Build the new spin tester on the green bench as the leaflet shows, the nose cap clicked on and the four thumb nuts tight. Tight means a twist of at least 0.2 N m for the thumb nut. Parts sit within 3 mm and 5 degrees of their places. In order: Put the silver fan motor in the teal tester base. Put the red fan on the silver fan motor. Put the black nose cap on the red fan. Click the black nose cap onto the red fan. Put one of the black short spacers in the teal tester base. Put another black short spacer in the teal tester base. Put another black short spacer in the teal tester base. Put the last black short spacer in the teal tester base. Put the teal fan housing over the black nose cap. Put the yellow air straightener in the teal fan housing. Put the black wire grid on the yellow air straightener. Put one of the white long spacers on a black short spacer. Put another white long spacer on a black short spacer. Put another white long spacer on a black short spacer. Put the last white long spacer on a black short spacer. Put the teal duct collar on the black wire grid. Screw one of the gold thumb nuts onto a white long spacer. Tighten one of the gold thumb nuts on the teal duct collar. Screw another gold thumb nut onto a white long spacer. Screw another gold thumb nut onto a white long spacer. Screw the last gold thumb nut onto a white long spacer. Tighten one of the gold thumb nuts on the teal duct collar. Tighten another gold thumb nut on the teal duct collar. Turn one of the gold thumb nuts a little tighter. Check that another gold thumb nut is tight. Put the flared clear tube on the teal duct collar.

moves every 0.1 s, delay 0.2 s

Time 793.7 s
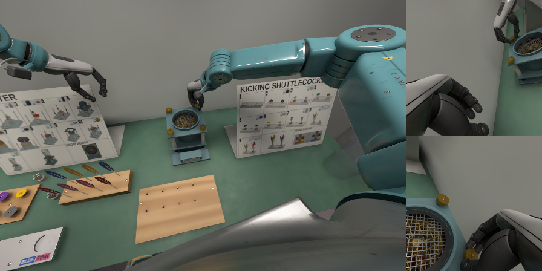C553 R492592361500600500441500581017t515530624i521561625m504563625e577529323 L410568344500600500444500417019t515470625i521436626m504436625e391548261 E481553

R501500501499529499500
R501500501500529500500
R502500500500529500500
R502500500500529499500t502511497i499492497e474499503
R501500500500529499500t502512496i499491497
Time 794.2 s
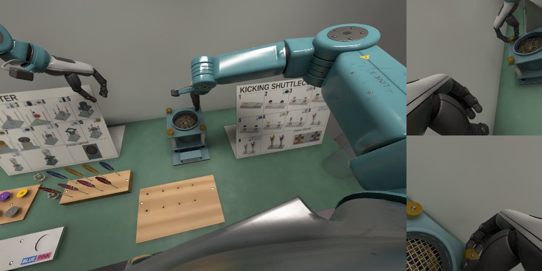C553 R492593362500600501490499599017t515530624i521561625m504563625e567529324 L410569345500600500444500417019t515470625i521436626m504436625e392548261 E481553

R501499500500529499500
R502500499499529500500
R502500499499529500500
R502500499500529500500e473502498
R501500499500529499500
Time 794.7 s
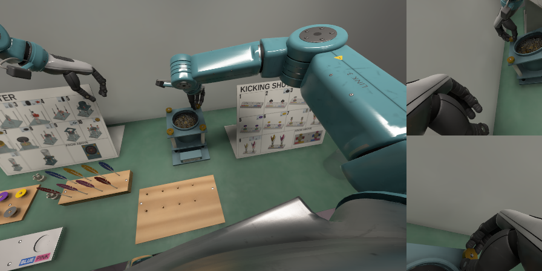C553 R492592362500600501536499593017t516530623i521561625m505563625e554529325 L410568344500600500444500417019t515470625i521436626m504436625e391548261 E481553

R501499499499528499500
R501500499499524500500
R501500498500520500500
R501500498500516500500
R500500498499511500500
